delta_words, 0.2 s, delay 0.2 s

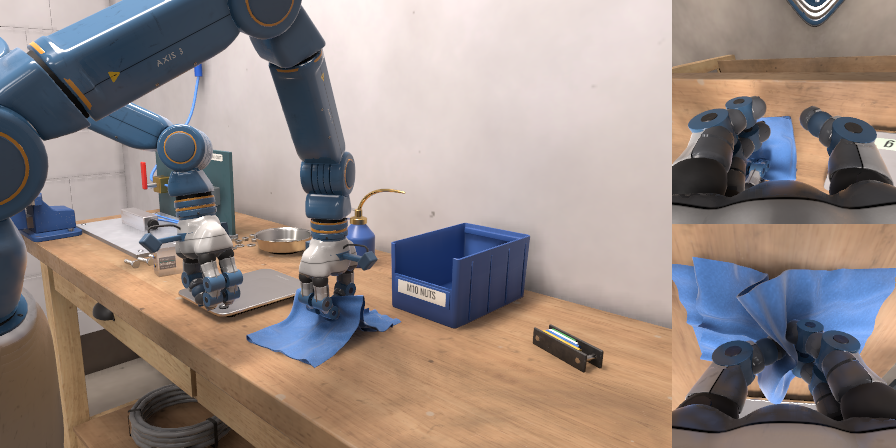R -10 335 856, 1 100 0, -69 1 -73, 0, tips 0 -8 111, 16 9 114, -16 9 114. L -192 290 793, 14 98 -15, -66 21 72, 30, tips 0 27 116, 15 -26 117, -15 -25 117. Camera 385, 0 23 97, 100 0 0

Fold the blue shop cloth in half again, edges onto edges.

R right 8 up 23 near 8 tipaway 0t500505497i499494497m501494496 L right 0 open 1t500500500i500500500m500500500
